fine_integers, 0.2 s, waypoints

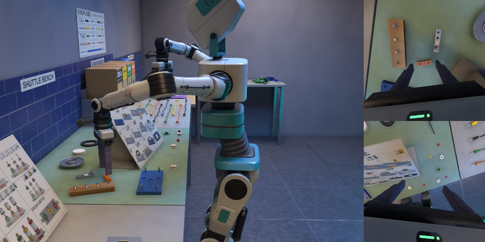R 371 -180 258, 0 0 -100, -35 -94 0, 128. L 474 388 49, 0 0 -100, 61 -79 0, 74. Base. Camera -58 1610 565, 17 -95 -24, -98 -18 -1
37055,-17964,25833,-30901,5529,20,12800,47386,38752,4930,29718,10081,-20,7397,0,0,0

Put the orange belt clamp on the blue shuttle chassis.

37051,-17966,25834,-30899,5532,20,12800,47319,38679,4530,29674,10211,-20,7397,-10,-4,1
